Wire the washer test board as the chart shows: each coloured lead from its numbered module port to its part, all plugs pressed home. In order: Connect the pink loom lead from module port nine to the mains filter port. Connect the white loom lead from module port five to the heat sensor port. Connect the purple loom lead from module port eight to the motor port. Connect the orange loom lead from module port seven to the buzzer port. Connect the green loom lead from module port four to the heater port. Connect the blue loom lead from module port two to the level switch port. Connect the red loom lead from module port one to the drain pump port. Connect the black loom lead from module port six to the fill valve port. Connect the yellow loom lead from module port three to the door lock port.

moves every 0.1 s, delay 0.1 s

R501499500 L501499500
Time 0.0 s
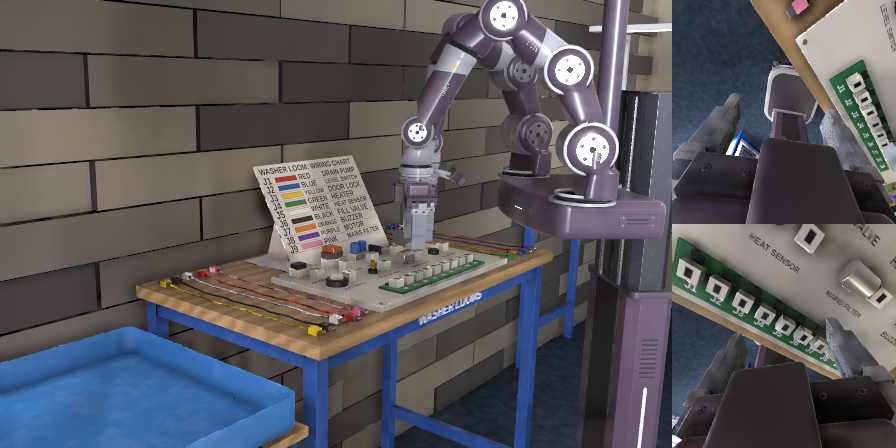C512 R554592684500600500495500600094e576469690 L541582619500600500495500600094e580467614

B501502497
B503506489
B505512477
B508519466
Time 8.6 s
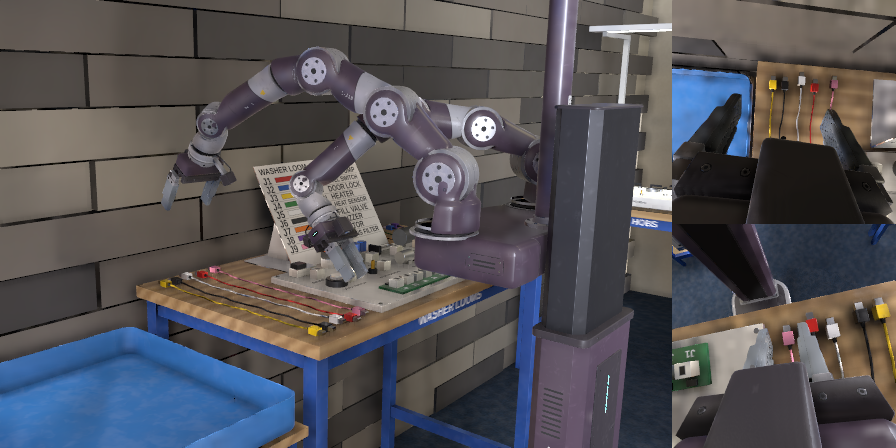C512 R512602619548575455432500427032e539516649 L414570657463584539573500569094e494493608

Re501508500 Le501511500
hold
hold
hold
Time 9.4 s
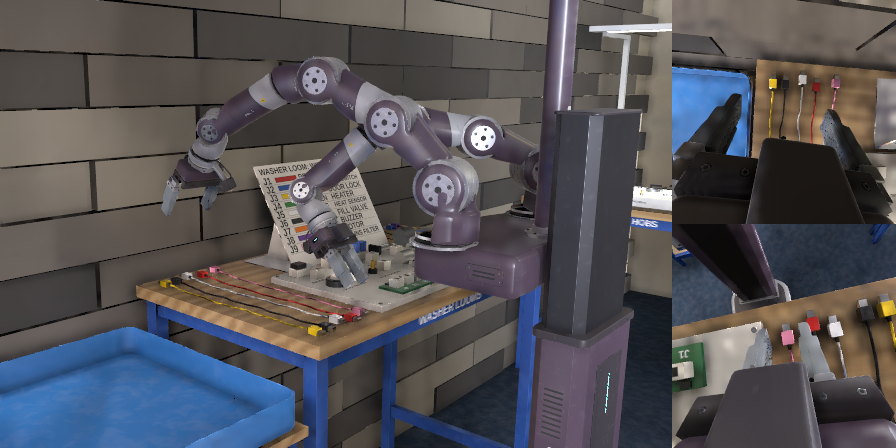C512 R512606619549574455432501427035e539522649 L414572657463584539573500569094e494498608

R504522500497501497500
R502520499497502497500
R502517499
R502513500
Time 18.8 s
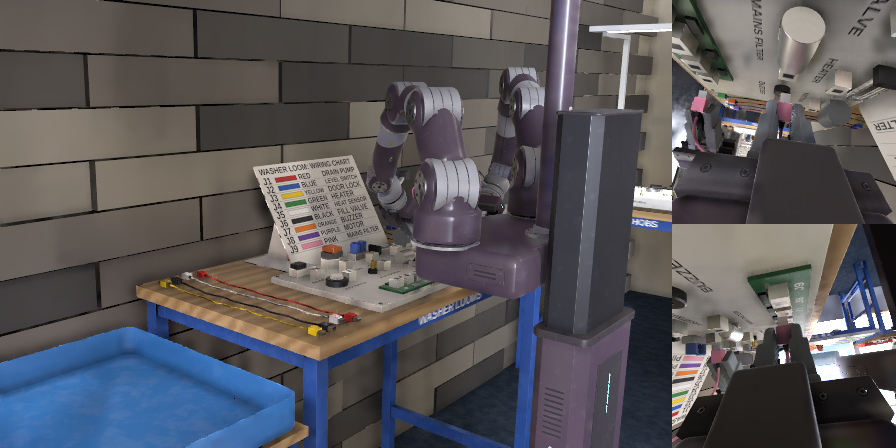C512 R589601715453570446576500435017e616500713 L554601722545573551424501565017e538510643

hold
hold
hold
hold
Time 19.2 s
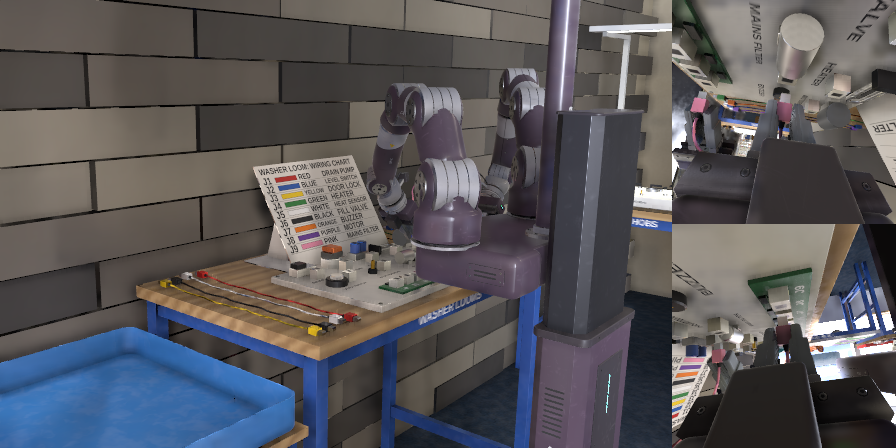C512 R589601715453570446576500435017e616500713 L554601722545573552424501565017e538510643

R499499498
R499498498 L499500498
hold
hold
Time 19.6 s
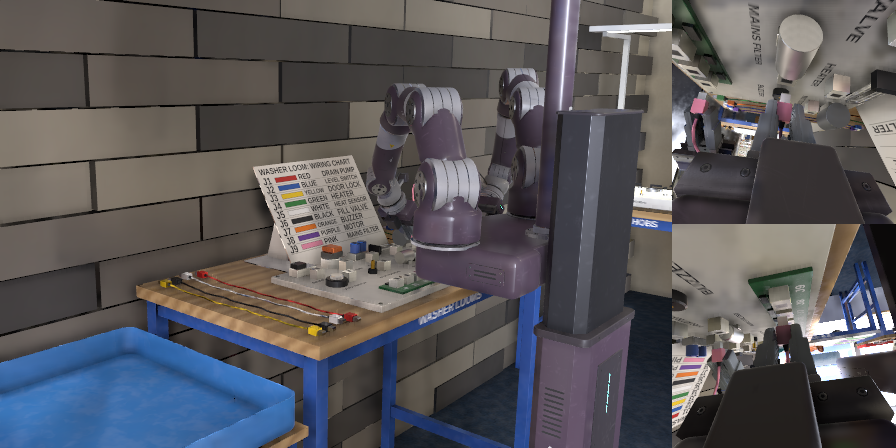C512 R589601715453570446576500435017e616500713 L554601722545573552424501565017e538510643

hold
hold
hold
hold
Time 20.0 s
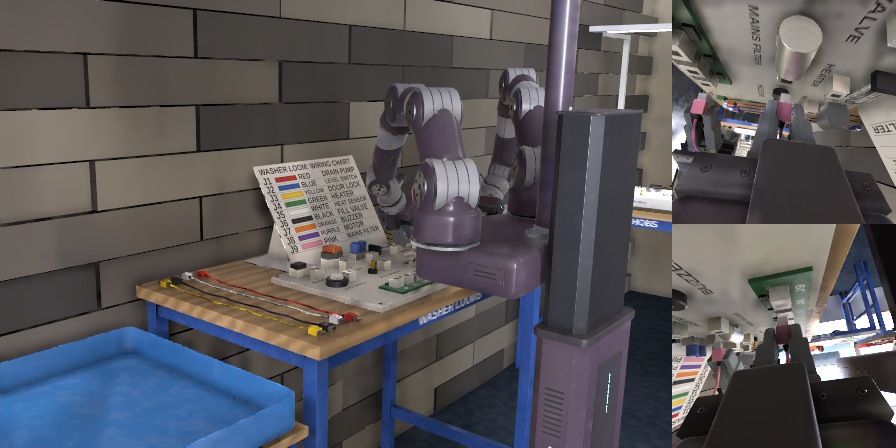C512 R589601715453570446576500435017e616500713 L554601722545573552424501565017e538511643

hold
R500501498 L500501498501500500500
R500505497 L500505497
R500509497 L500509498
R500511498 L500512499501500500500
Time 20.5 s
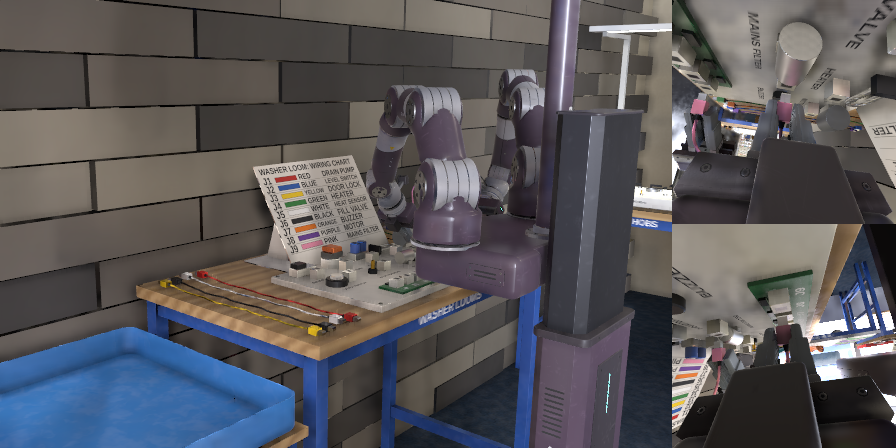C512 R589603715453570446576500435017e616501714 L554603721545572552424500565017e538511643

R500511498 L500514498
R501511499 L500514498
R500511498 L500513499500500501500
R500510499 L500510499
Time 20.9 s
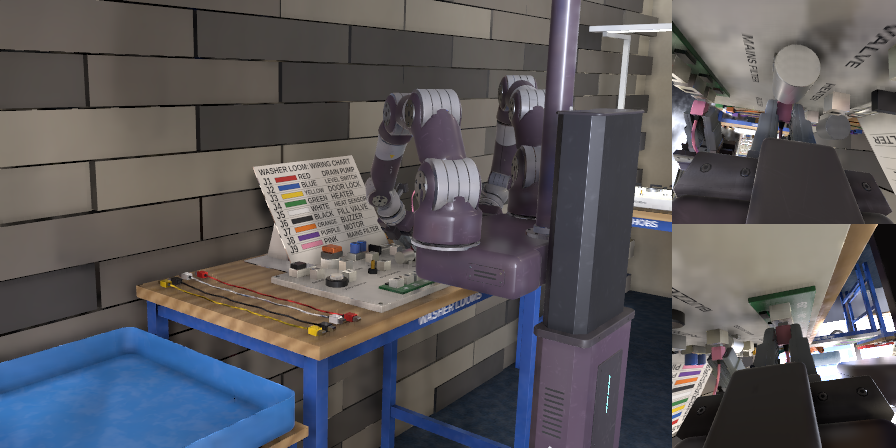C512 R589607715453570446576501435017e616505716 L554608721546571553424500565017e538516644

R500506499 L500507499
hold
L500507499
hold
hold
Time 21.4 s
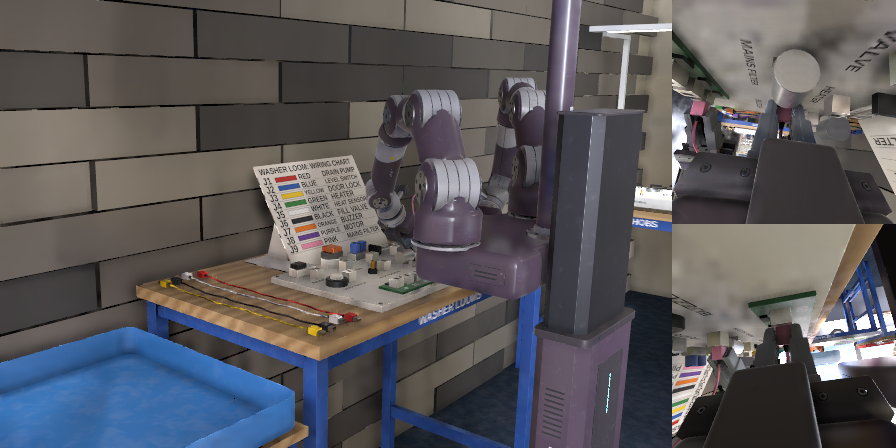C512 R589608715452569446576501435017e616506717 L554608721546571553424499565017e537517645

R499504498 L500503498
L500500498498500501515
L500499498499500501505
hold
hold
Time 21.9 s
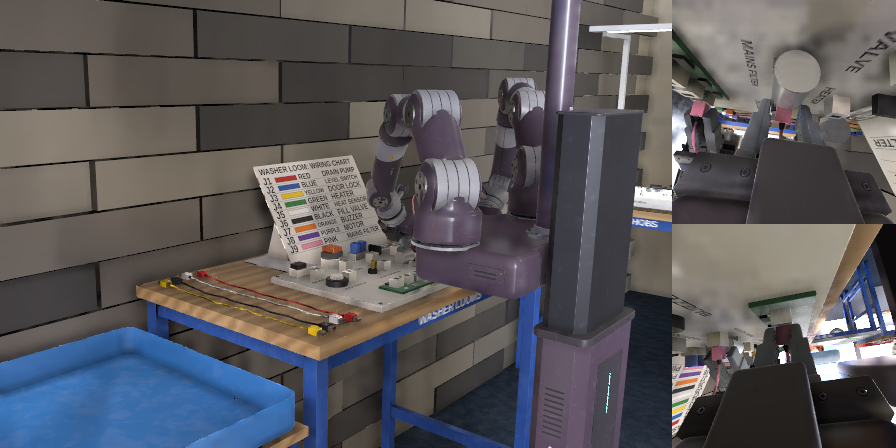C512 R589608715453569445576500435017e616506717 L554609721545572553424499565023e538516645

hold
L500497499
L500495499500500500478
hold
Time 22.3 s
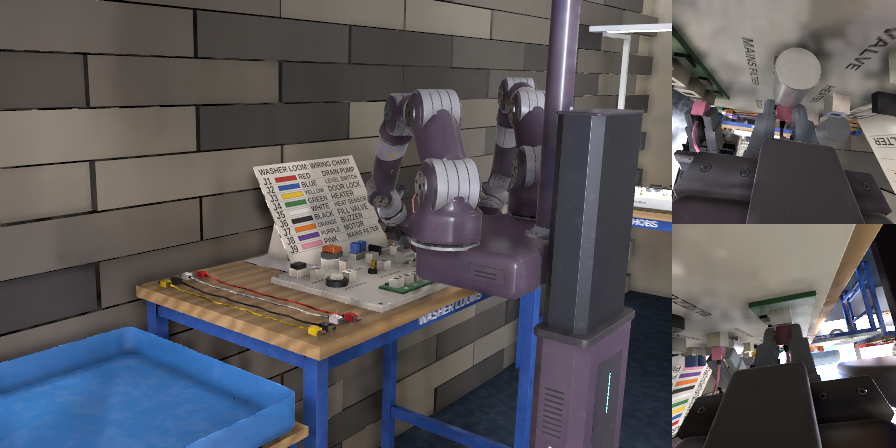C512 R589608715453569445576500435017e616506717 L554608721544572553424499565017e538515644

hold
hold
L500497499500500499500
hold
hold
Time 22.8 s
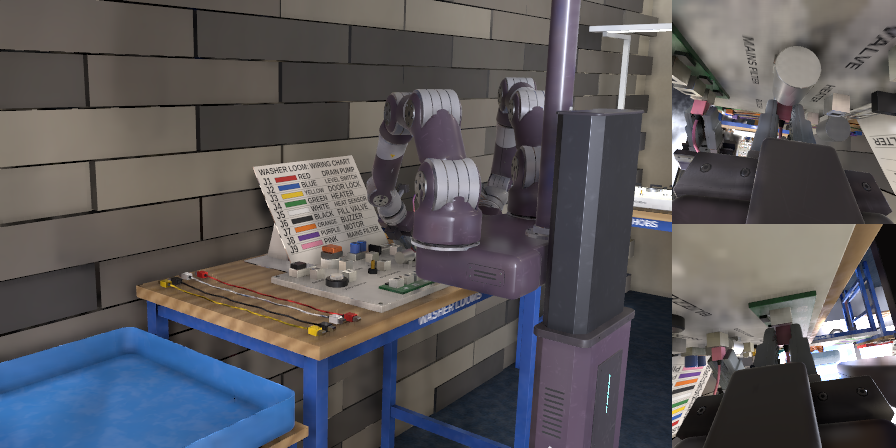C512 R589608715453569445576500435017e616506717 L554608721545573552424500565017e538515645

hold
hold
L500496499
L500495499
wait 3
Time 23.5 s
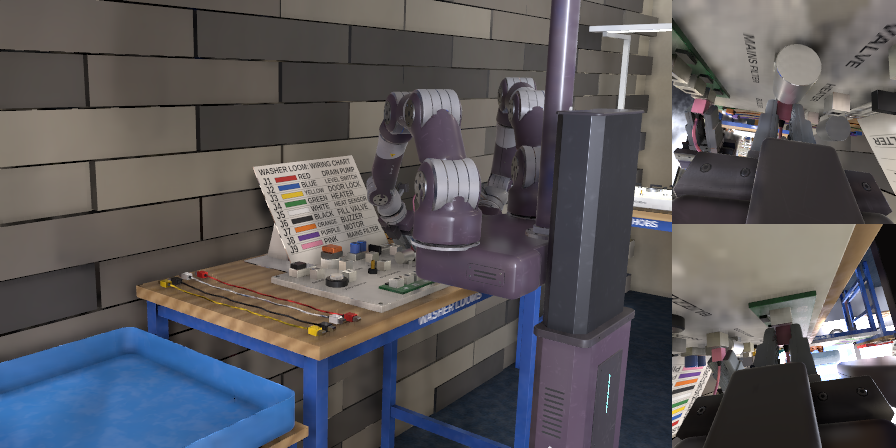C512 R589608715453569445576500435017e616506717 L554607721545573552424500565017e538515644

L500499499
L500503499
L500507499
L500510499
L500511499
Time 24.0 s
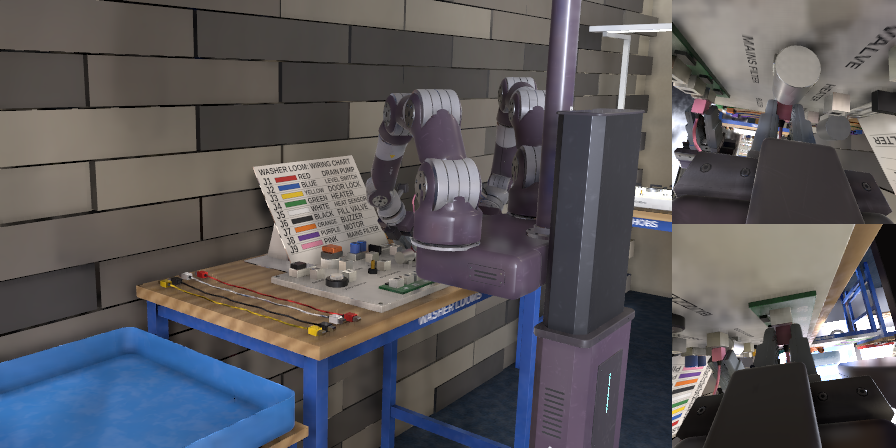C512 R589608715453569446576500435017e616506717 L554608721546571553424500565017e537516645

hold
hold
hold
R499502498 L501506499
R499500498500500499515 L501503499498500501514
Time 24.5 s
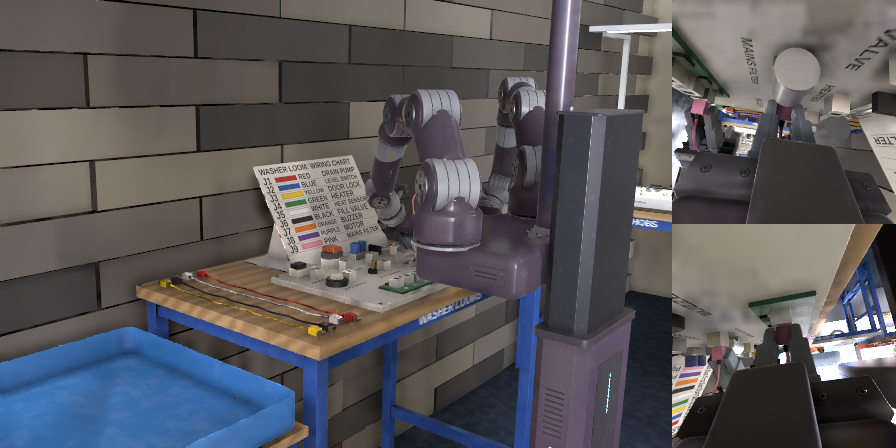C512 R589608715453569446576501435017e616506717 L554608721546571553424500565017e537516645

R499500498500500499509 L501503498499500501509
R500499499
R501498498501500500500 L500499497
R501496499 L499496496
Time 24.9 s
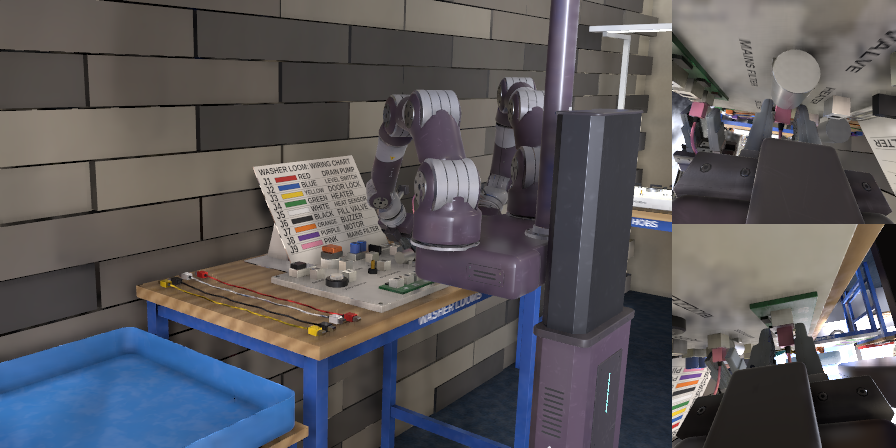C512 R589608715453570446576500435026e616505716 L554609721545572553424500565026e538516645

R504484504 L496485493
R508469508 L494470491
R507455505 L495456492
R504445502500499500506 L497447493500500500506
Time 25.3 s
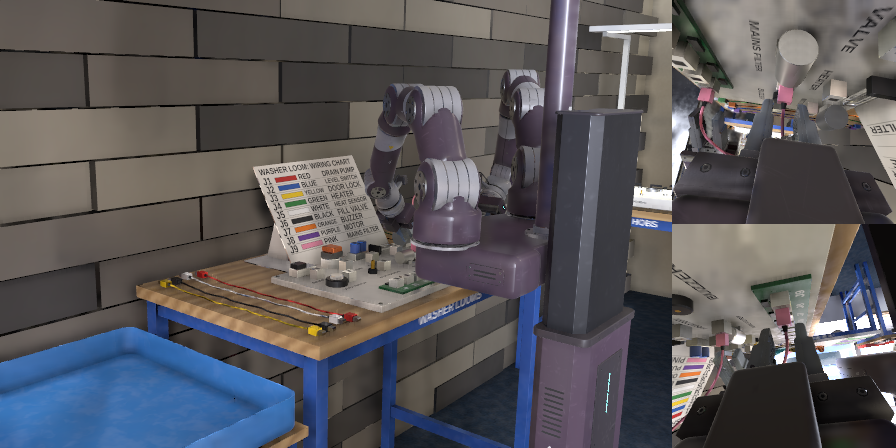C512 R591596718453570446575500434026e617497711 L552597719545572553424499565026e538507640

R502439501 L498440495
R500437499499501499500 L498436497499501501500
R494438494499506493500 L496436496499506506500
R487443487499511487500 L492439492499512512500
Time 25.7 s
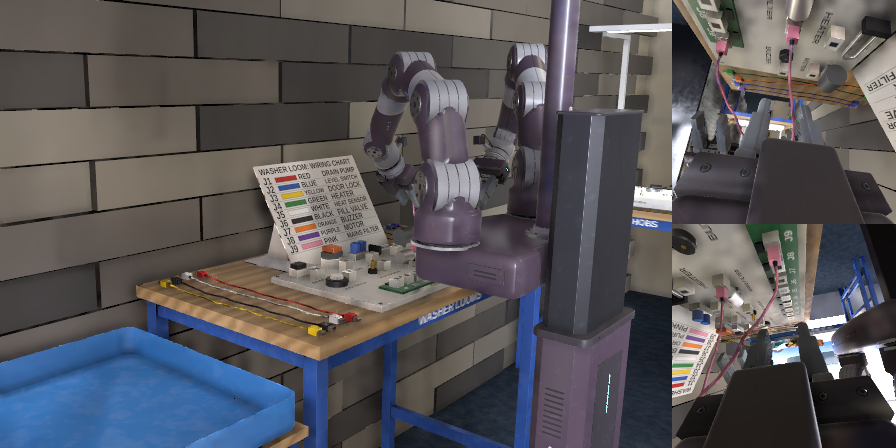C512 R591570718455573449573497432032e616482696 L551570718544574551426497568032e539491631

R478457472498514484500 L478447480499513516500
R470473460498515483500 L464459468500512517500
R464488453499514483500 L453476460500512518500
R461499451499514484500 L447490458500512520500
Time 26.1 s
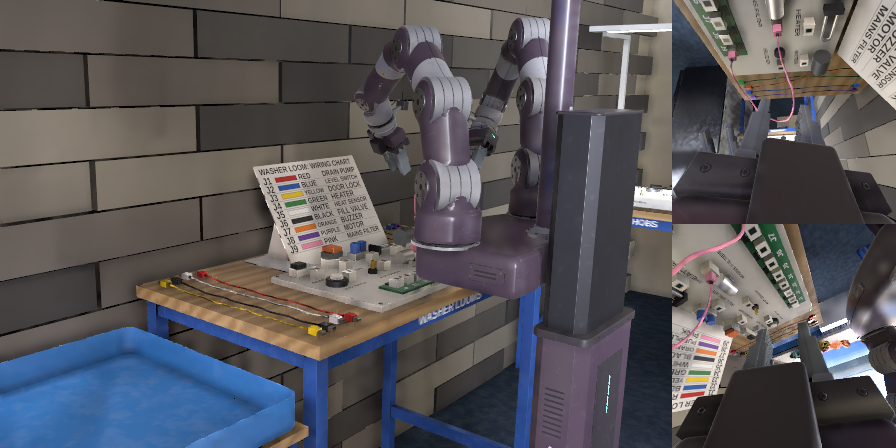C512 R580557705463581455556481419032e612472678 L539553708535582546441482578032e539482622

R460503453499515484500 L445497457500512520500
R461503454499515484500 L444499456500512520500
R462504453499515484500e495495483 L445498455499512520500
R462506452499515484500e491497493 L446497456497513519500
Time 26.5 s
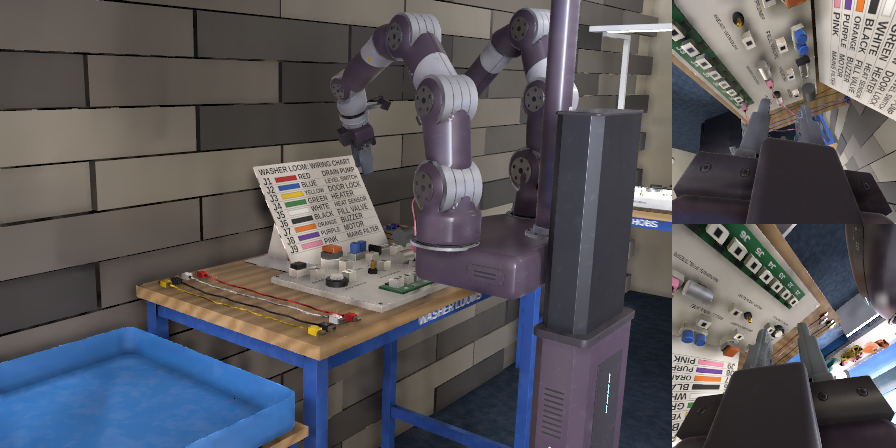C512 R561560683478590462527468409032e608468661 L512551688516589542467464587032e536476608

R461507451498515484500e484500498 L446498457496513519500
R459506451498515484500e476503500 L446499459496513518500
R459504450499515484500e468504499 L445498459495514517500e496500493
R459504449499515484500 L445497459495514517500e492504490
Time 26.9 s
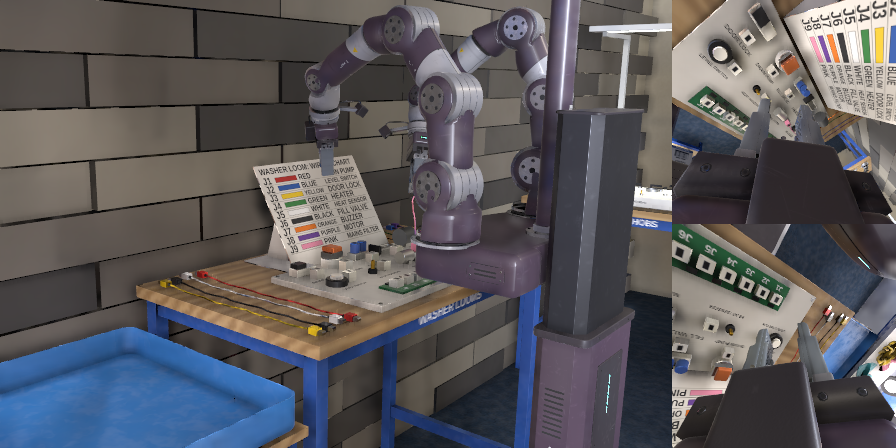C512 R545562665492593463501463407032e602469661 L492550673502593538491463592032e534474603

R460503447498516485500 L446497458495513516500e491504490
R462502447498516484500 L448497458494513516500e489503492
R463503450499515484500 L448496459494514515500e486503493
R464506453499515484500e474512492 L447496459494514514540e482503494
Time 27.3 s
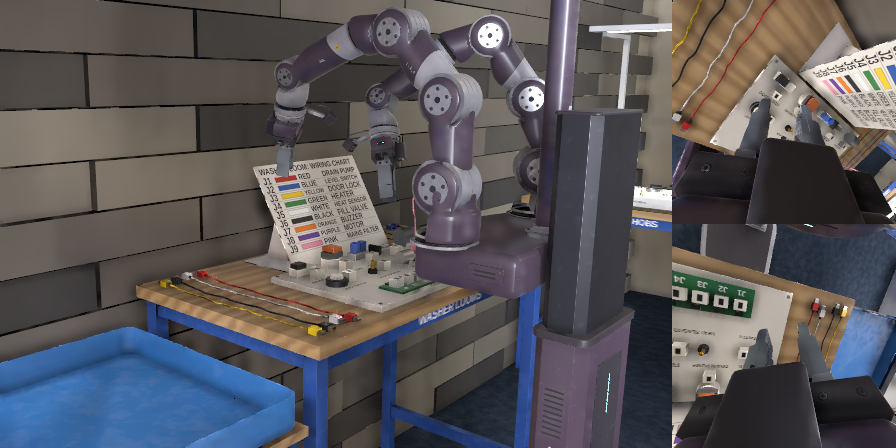C512 R527564643508592463471466410032e584473658 L468549656488594533519470593032e530476599

R466510453498515484500e454528485 L446497459495514513540
R468516452498515483500e451535483 L446498460495514513540
R470527453498515483500 L444504467496514513524
R474537455498515484500 L444512479497515512500
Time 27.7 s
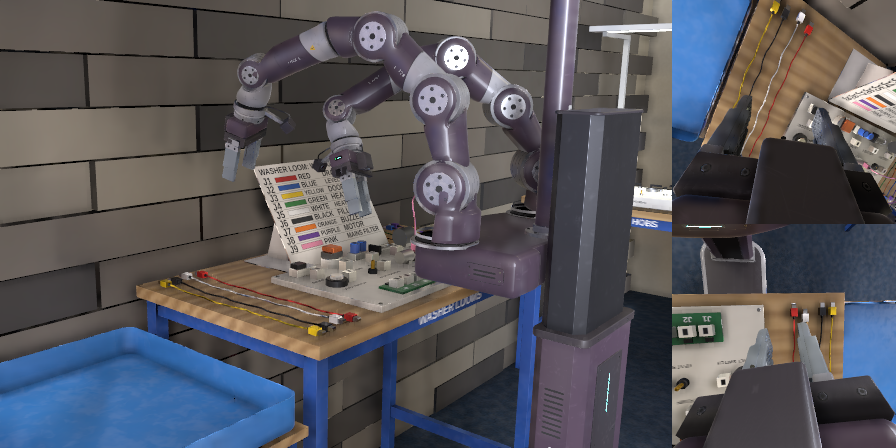C512 R512569623522588459445476420032e563485652 L444549639478592531544481588072e520478596

R479544460498515484500 L445521500497515513500
R484548467498515484500 L449529520498514515500
R490549478499516484500 L459532529499514516500
R497548488499515485500 L469529530499513515500
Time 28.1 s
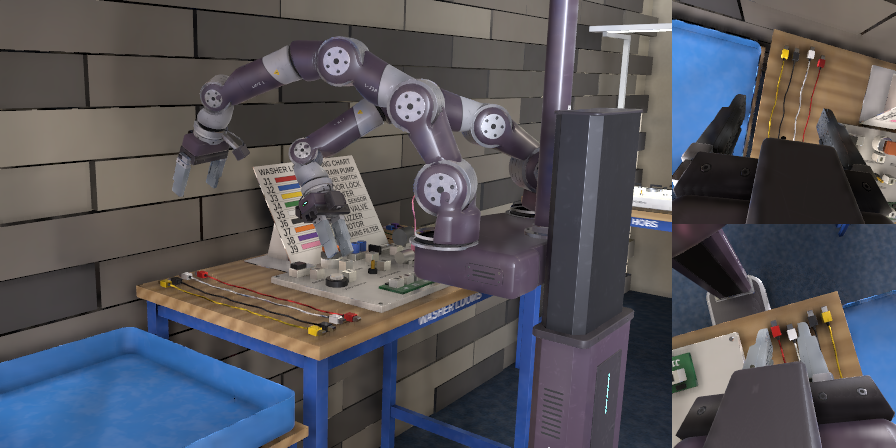C512 R502589608534580451425492435032e545508645 L420560642468588535565494576085e504489599

R501542495499509491500 L477524525500507510500
R502534499 L482520518501502505500
R502520499499501500500 L490511510
hold
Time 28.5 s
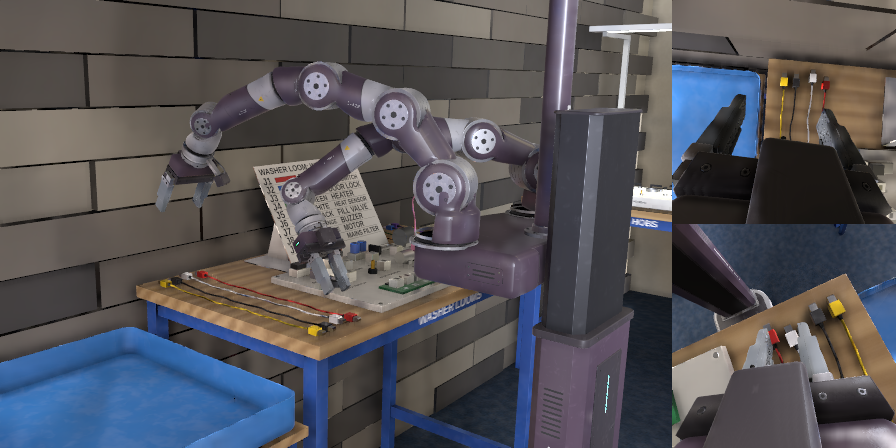C512 R502606606538575446418501443032e538526644 L410570652462585538572501569085e494501606

L502499501500500501500
hold
R501499501 L501499500
R500500500
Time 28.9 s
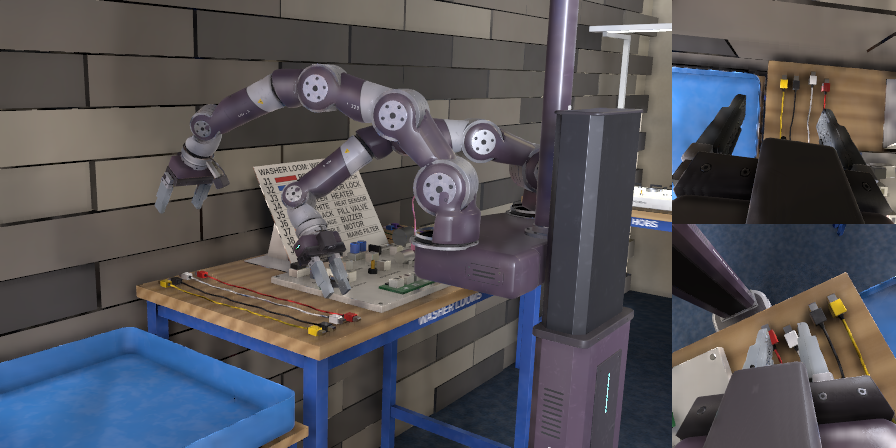C512 R502606606538575446417501444032e538526644 L410570652462584538572502569085e494502606

R500506499496500497500
R499512497492500494500
R498514495490501493500
R499514495490501494500
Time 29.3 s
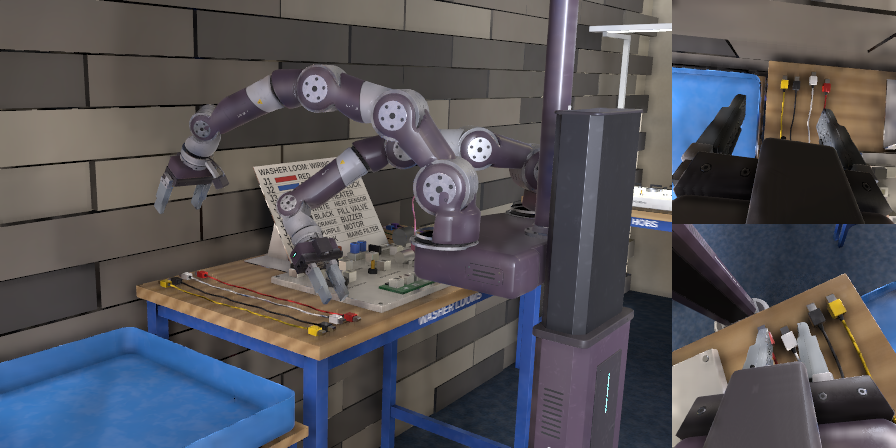C512 R500610605543567439417501444032e536538646 L410570652462584538572502569085e494502606

R500514497493500497500
R501514498
R502510498
R502506498500501500500
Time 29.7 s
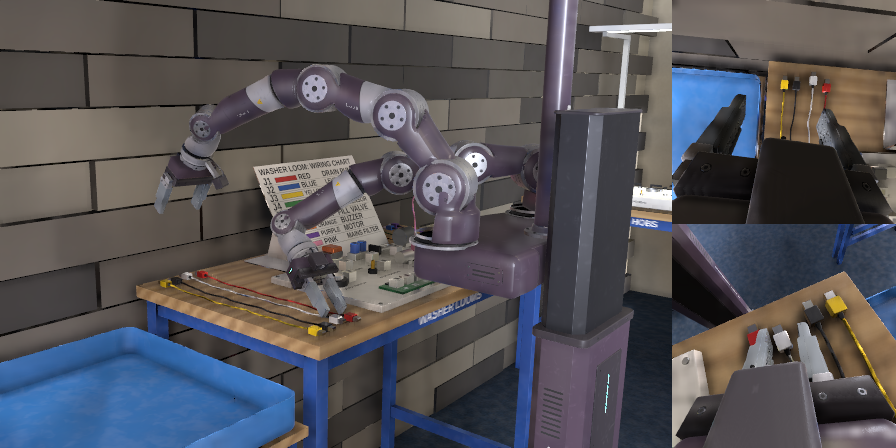C512 R500616604545562435418500443032e535548647 L410570652462584538572502569085e494502606

R501503499
R501502500
hold
hold
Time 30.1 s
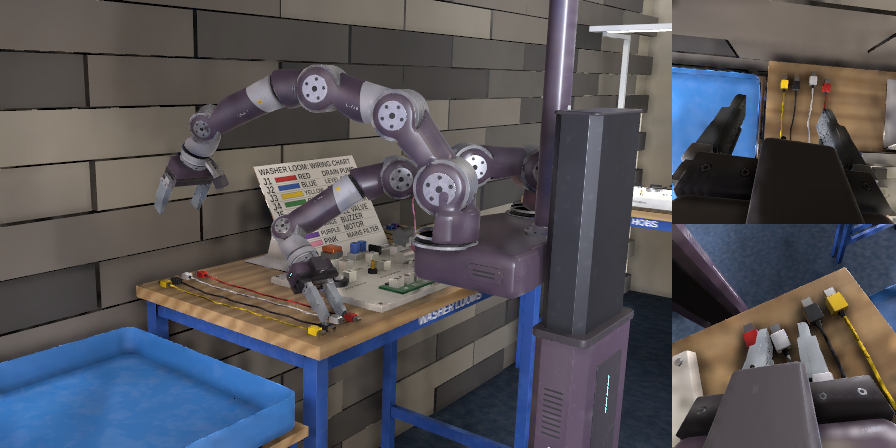C512 R500618603544562435417500444032e535550647 L410570652462584538572502569085e494502606

R501499500500500500468
hold
R502499500
hold
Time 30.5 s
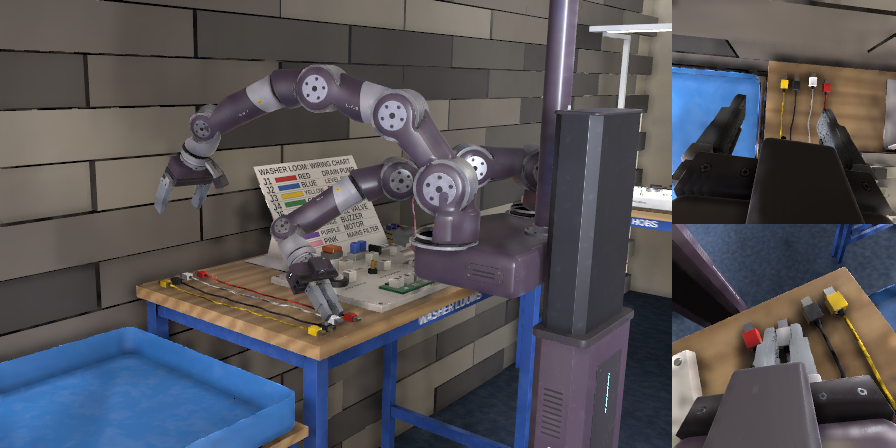C512 R500618603545562435417501444017e535551647 L410570652462584538572502569085e494502606

hold
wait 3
R503499501
R504499501
hold
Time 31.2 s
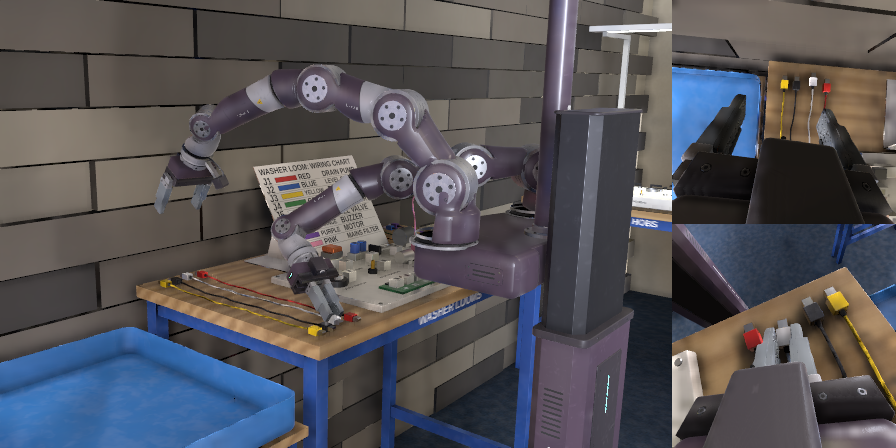C512 R500618603544562435417501444017e535549647 L410570652462584538572502569085e494502606

hold
hold
R501488504 L502501502500500500460
R500476507500500501500 L501504504500500500460
R497464511502500502500 L500506506500500501461
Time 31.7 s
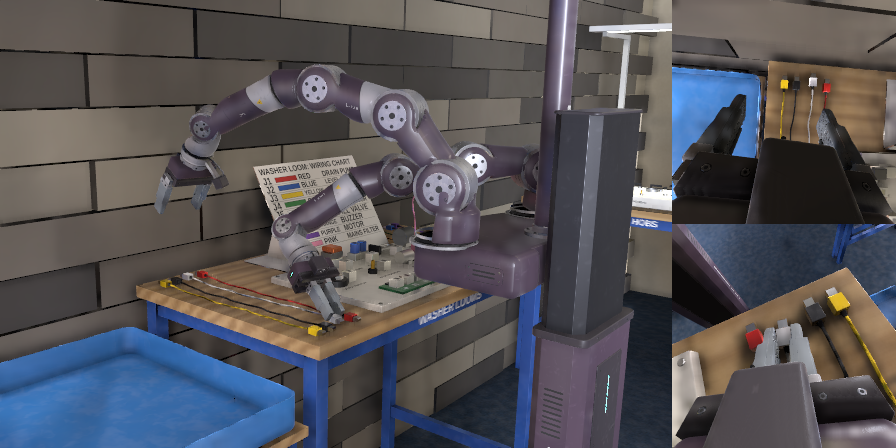C512 R500614604544562435417500444017e535544647 L410571653462584538572502569056e494502606

R496456514504501503500 L500508507
R496453517505501503500 L499511507501498501500
R496454519505501503500 L497514508502496502500
R498457523506501503500 L496519511502495502500
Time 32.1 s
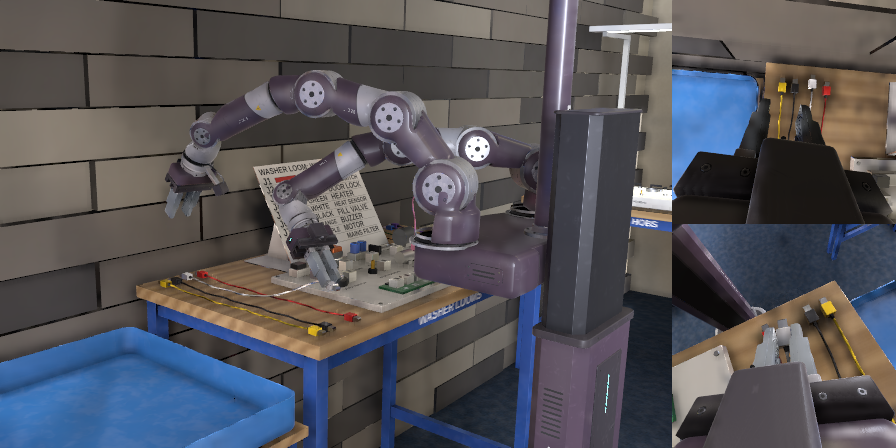C512 R498599610540566437416500446017e537530650 L409575655461584538571502570032e493505608

R500460528506501503500 L496523514502495502500
R504463534505501503500 L497525519503495503500
R508469538505501503500 L499526523503495503500
R514479541505500503500 L503526524503496503500
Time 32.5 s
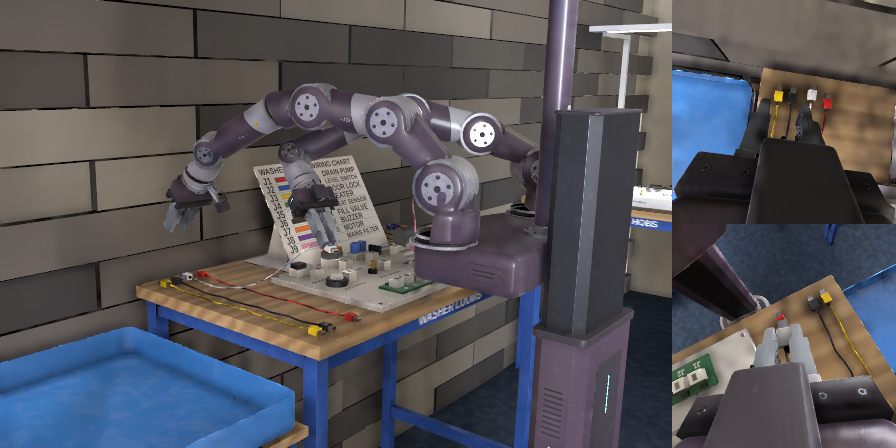C512 R498580624535574442414499448017e543510657 L407587663455581538565501576032e490514614

R518489541506500503500 L507526525502496503500
R518495536506501503500 L511526525502495503500
R516498529505501503500 L513524526503495503500
R510500518 L511520524503495503500
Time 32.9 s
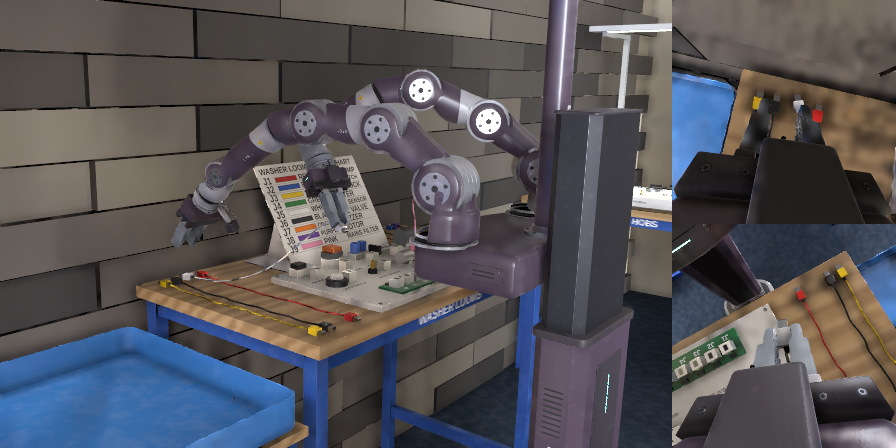C512 R504576638531579447414499449017e549502662 L409597673450579537560501580032e491519619

L508514519502496503500
R501501501501500500500 L505507511502498502500
L502501503501499501500
L502499500
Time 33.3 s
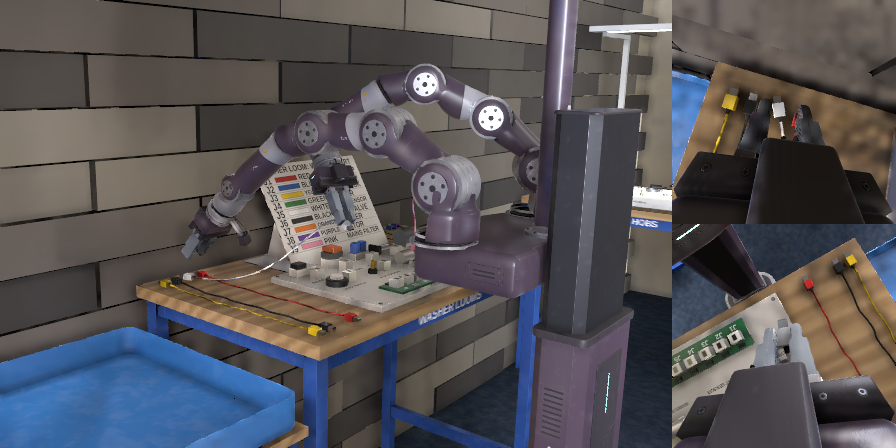C512 R506576643529581449414500450017e551499663 L412604681446575537556500583032e492524625

hold
hold
hold
hold
L502499500
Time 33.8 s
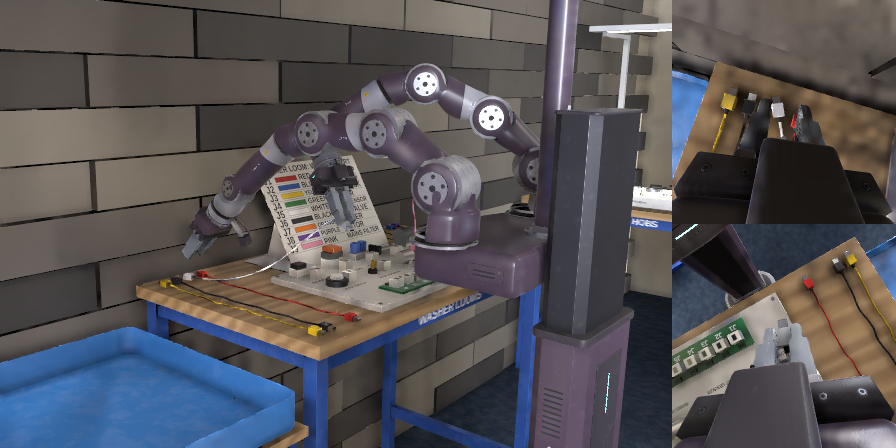C512 R506576643529581449414500450017e551499663 L412604681445575536556500583032e493525625

L503500501
hold
hold
L498507499502499504500
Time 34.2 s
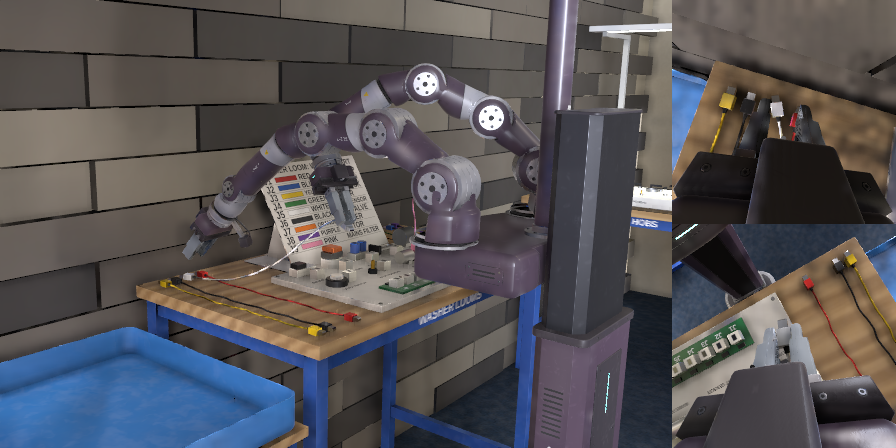C512 R506576643529581449414500450017e551499663 L413605681445575536555500583032e493525625

L496514499504498507500
L496514500505498507500
L498510500504498506500
L499508500503498505500
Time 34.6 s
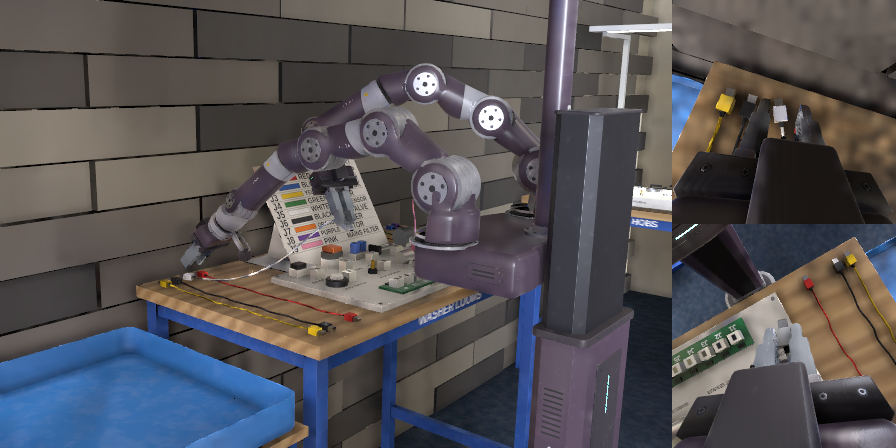C512 R506576643529581449414500450017e551499663 L411610681439569539553500585032e494533624

L499508500503499504500
L500509500
L501510499
L501509499500500501500
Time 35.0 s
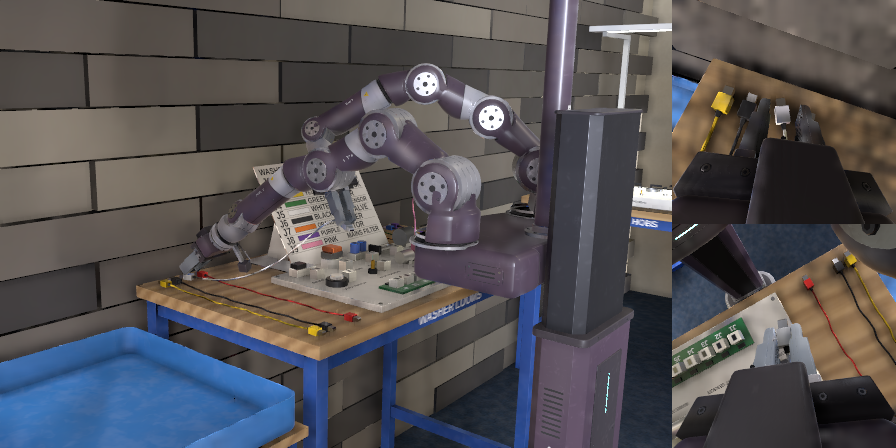C512 R506576643529581449414500450017e551499663 L410615681435565540552499585032e497544622

L501505499
L502503499
hold
L501499500
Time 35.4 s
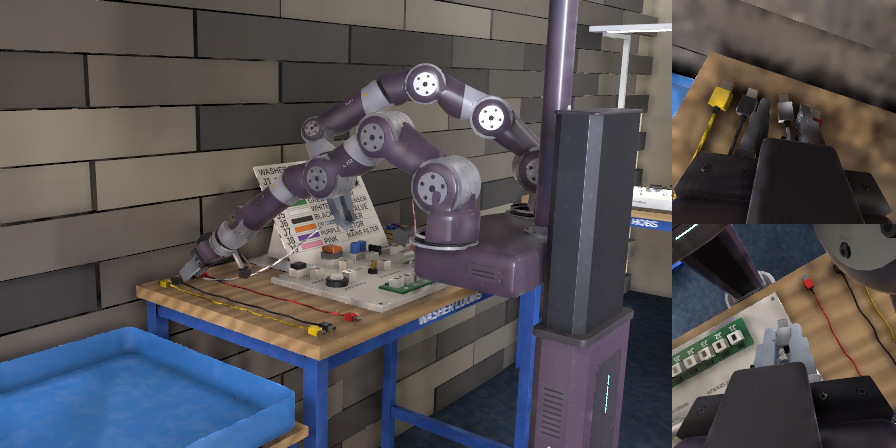C512 R506576643529581449414500450017e551499663 L410617680435564540552500585032e497547622

hold
L502499500500500500468
hold
hold
hold
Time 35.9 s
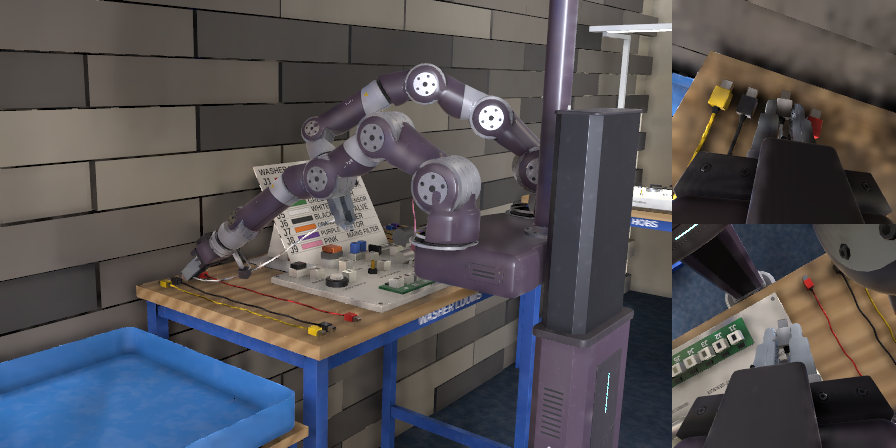C512 R506576643529581449414500450017e551499663 L410618680435564540552500585017e497547622

hold
hold
hold
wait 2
R500490501 L505486498
